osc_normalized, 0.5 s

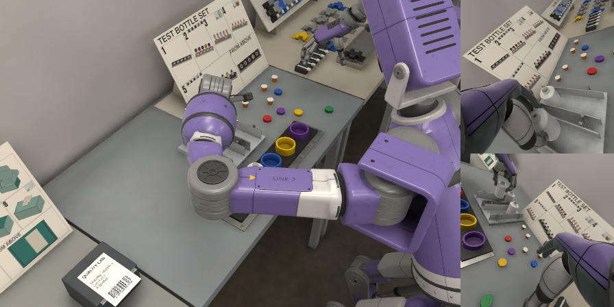R 449 -344 162, 0 0 -100, 87 50 0, 96, tips 15 -12 123, 24 105 124, 6 106 125, -10 40 66. L 578 51 114, 0 0 -100, -76 65 0, 35, tips 15 -21 124, 24 -72 125, 7 -71 125, -10 -40 61. Base. Camera -17 792 922, 42 -58 -70, -81 -58 -1

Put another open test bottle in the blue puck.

[0.000, 0.000, 0.000, 0.000, 0.000, 0.000, -1.00, 0.000, 0.000, 0.000, 0.000, 0.000, 0.000, 0.000, 0.000, 0.000, 0.000, 0.000, 0.000, -0.627, -0.169, 0.066, 0.000, 0.000, 0.000, 0.57, 0.002, -0.007, -0.001, 0.000, 0.000, 0.000, 0.000, 0.000, 0.000, 0.000, -0.003, -0.018, 0.000, 0.000, 0.000]
